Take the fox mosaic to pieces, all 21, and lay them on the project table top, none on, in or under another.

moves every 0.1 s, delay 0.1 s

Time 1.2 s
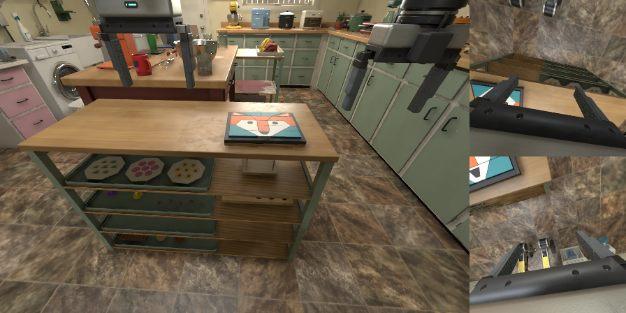C538 R571533334500600500600500492110e607510280 L468524340500600500400500508110e418501299 E505538

hold
R500498500 L500498500
R500491500e500491500 L500491500e500491500
R500483500e500483500 L500483500e500483500
R500477500e499478500 L500477500e501478500
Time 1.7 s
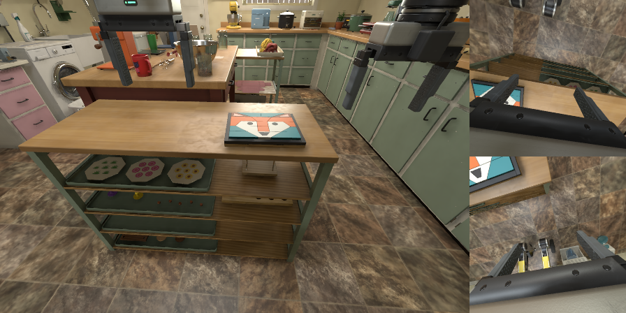C538 R571533334500600500600500492110e607511280 L468524340500600500400500508110e418502299 E505538

R500475500e498478501 L500475500e502478500
R500477500e499479500 L500477500e501479500
R500480500e500480500 L500480500e500480500
R500481500e500480500 L500481500e500480500
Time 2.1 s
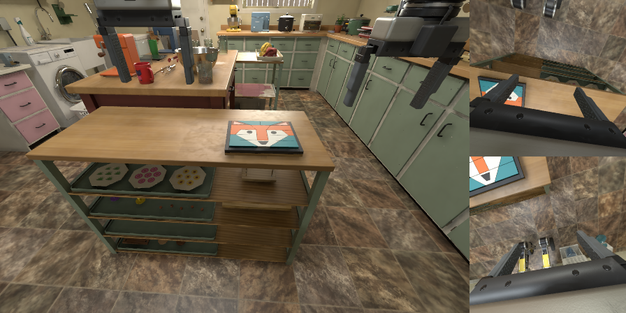C538 R571531334500600500600500492110e606509281 L468522340500600500400500508110e419500299 E505538

R500481500e500481500 L500481500e499481500
R500481500e500481500 L500481500e499481500
R500485500e501482500 L500484500e498482500
R500491500e502487499 L500491500e497487500
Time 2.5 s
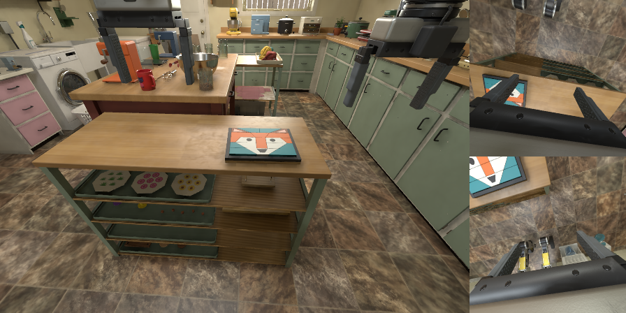C538 R571532334500600500600500492110e606510281 L468523340500600500400500508110e418502299 E505538

hold
hold
R500500500
hold
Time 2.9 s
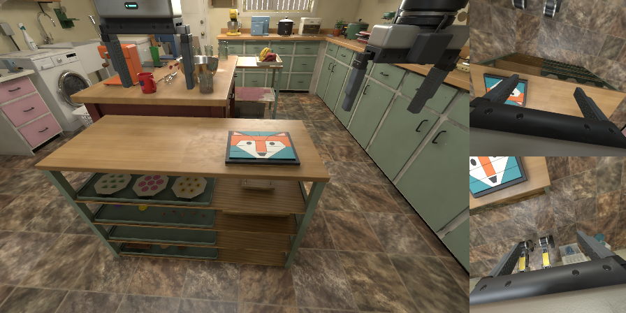C538 R571533334500600500600500492110e607510280 L468524340500600500400500508110e418501299 E505538

hold
B504500497
B513500489
B525500478
L501501502 B538499468
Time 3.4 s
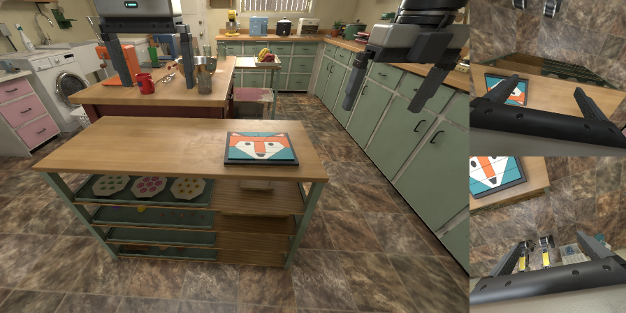C537 R571533334500600500600500492110e608510281 L468524340500600500400500508110e419501302 E505538

R501501501 B548498460
L502501502 B556497453
B561497448
R501500500 B563497446
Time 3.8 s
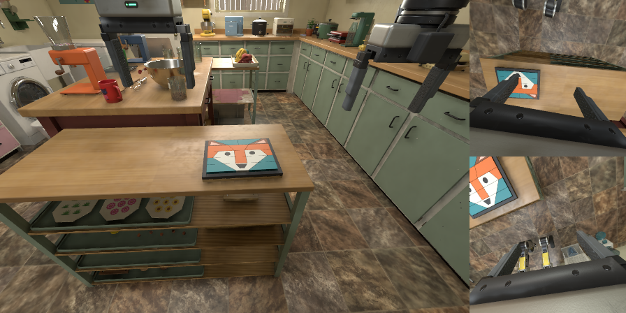C537 R571533334500600500600500492110e607510280 L468524341500600500400500508110e418501299 E505538

R501500500 B563497447
B560497450
B554498454
B545498461
